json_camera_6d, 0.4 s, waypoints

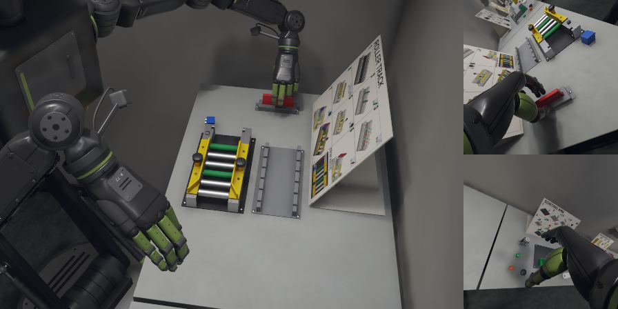R -125 122 760, -1 72 70, 89 33 -33, 96, tips 15 -12 123, 21 106 124, 4 106 125, -13 107 122, -28 104 102. L 142 -174 1538, -1 72 69, 13 -68 72, 27, tips 15 -26 124, 23 -68 125, 6 -68 125, -10 -40 66, -22 -39 59. Base. Camera 991, 1 -72 -70
{"right": {"position": [-0.125, 0.122, 0.760], "rotation": [0.465, -0.612, 0.639, 0.885, 0.332, -0.326], "gripper": 0.096, "thumb": [0.015, -0.012, 0.123], "index": [0.021, 0.106, 0.124], "middle": [0.004, 0.106, 0.125], "ring": [-0.013, 0.107, 0.122], "little": [-0.028, 0.104, 0.102]}, "left": {"position": [0.142, -0.174, 1.538], "rotation": [-0.991, -0.103, 0.087, 0.134, -0.683, 0.718], "gripper": 0.027, "thumb": [0.015, -0.026, 0.124], "index": [0.023, -0.068, 0.125], "middle": [0.006, -0.068, 0.125], "ring": [-0.010, -0.040, 0.066], "little": [-0.022, -0.039, 0.059]}, "base": [0.000, 0.000, 0.000]}

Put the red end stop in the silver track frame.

{"right": {"position": [-0.125, 0.122, 0.760], "rotation": [0.466, -0.613, 0.638, 0.885, 0.332, -0.327], "gripper": 0.096, "thumb": [0.015, -0.012, 0.123], "index": [0.021, 0.106, 0.124], "middle": [0.004, 0.106, 0.125], "ring": [-0.013, 0.107, 0.122], "little": [-0.028, 0.104, 0.102]}, "left": {"position": [0.141, -0.174, 1.538], "rotation": [-0.991, -0.103, 0.088, 0.135, -0.684, 0.717], "gripper": 0.018, "thumb": [0.015, -0.030, 0.125], "index": [0.024, -0.063, 0.126], "middle": [0.006, -0.064, 0.125], "ring": [-0.010, -0.040, 0.066], "little": [-0.021, -0.039, 0.059]}, "base": [0.000, 0.000, 0.000]}
